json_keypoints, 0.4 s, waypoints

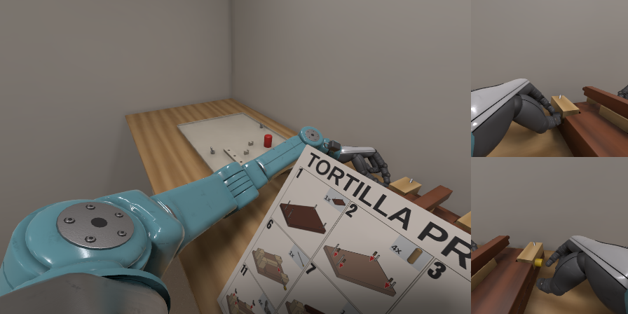R 711 56 45, 9 70 -71, 99 -13 0, 17, tips 15 24 124, 16 69 125, 7 44 74. L 735 290 48, 15 -79 -59, -97 1 -26, 2, tips 17 -34 124, 16 -58 125, 7 -45 63. Base. Head 60 31. Camera 163 77 409, 43 74 -52, 87 -50 0
{"right": {"points": [700.0, -27.8, 129.7, 693.0, 58.8, 44.9, 729.8, 53.9, 45.0], "thumb": [15.1, 24.3, 124.1], "index": [15.8, 69.2, 125.2], "middle": [6.6, 43.6, 73.8]}, "left": {"points": [716.8, 385.1, 119.2, 724.5, 290.1, 45.4, 745.9, 290.0, 51.2], "thumb": [16.7, -34.5, 124.1], "index": [15.9, -58.1, 124.6], "middle": [6.9, -45.2, 62.6]}, "base": [0.0, 0.0, 0.000], "head": [1.048, 0.545]}

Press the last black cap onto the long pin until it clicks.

{"right": {"points": [700.0, -28.2, 129.3, 692.7, 58.4, 44.5, 729.8, 53.5, 44.5], "thumb": [15.2, 24.3, 124.1], "index": [15.1, 69.7, 125.5], "middle": [6.6, 43.6, 73.9]}, "left": {"points": [717.3, 383.3, 117.7, 726.4, 288.6, 44.0, 745.7, 288.5, 49.2], "thumb": [17.5, -47.3, 120.3], "index": [17.9, -46.8, 120.7], "middle": [6.9, -45.2, 62.5]}}
